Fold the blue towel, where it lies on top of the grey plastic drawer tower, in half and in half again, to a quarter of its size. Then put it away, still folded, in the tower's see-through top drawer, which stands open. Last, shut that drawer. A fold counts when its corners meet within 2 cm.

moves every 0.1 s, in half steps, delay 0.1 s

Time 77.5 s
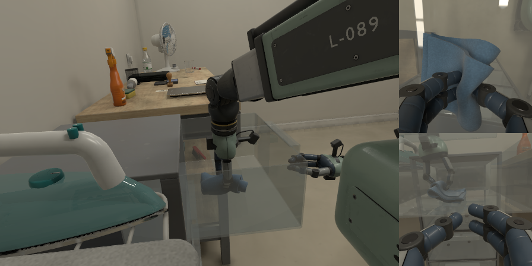C521 R563589410401490493493500600007t500488645i512511647m488511647e627579395 L509582386499598518507518402007t500513646i512489647m488488647e520514355

L502514476524500502500
L502508483517500502500
L500504491
L500500496504500500500
hold
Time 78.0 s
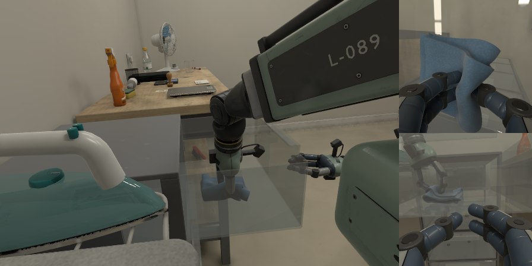C521 R563589410401490493493500600007t500488645i512511647m488511647e627579395 L509585382498595532507532406007t500512646i512488647m488488647e522517342

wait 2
Lt500499499i500501500m500500499
L501498498t500510500i500489500m500489500
L501498498497500501500t500523500i500477500m500478500
L500498496t500525500i500477500m500476500
L500496496496500500500t500519499i500481499m500482499
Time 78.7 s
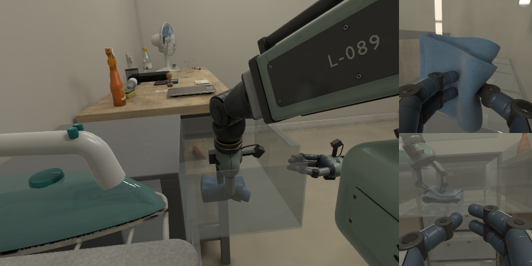C521 R563589410401490493493500600007t500488645i512511647m488511647e627579395 L509585381498595532507532406025t500522646i512480647m488479647e522517342

L501496494496500500500t500509499i500490499
L501496494496500500500m500496500
L502496492496500500500
L501494494496500500500
L501492494494500499500
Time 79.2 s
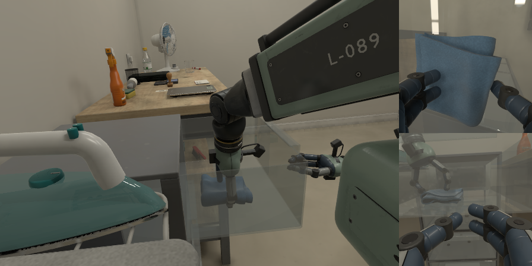C521 R563589410401490493493500600007t500488645i512511647m488511647e627579395 L509584380498596529507529405062t500540646i512461646m488461647e522516342

L501486494494500499500
L500476491491500500500
L501460494488500500500
L502446496488500500500
L505430507489500499500
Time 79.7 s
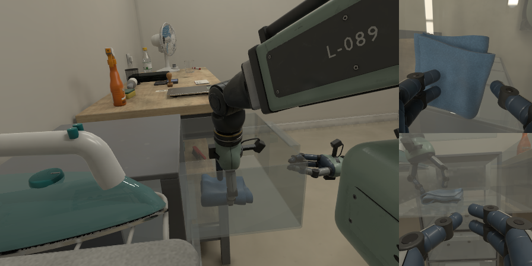C521 R563589410401490493493500600007t500488645i512511647m488511647e627579395 L510581378498597524507524403062t500540646i512461646m488461647e522513343

L507416517491500500500
L509400530492500498500
L511388538496500495500
L512378536499500493500
L512376532501500489500
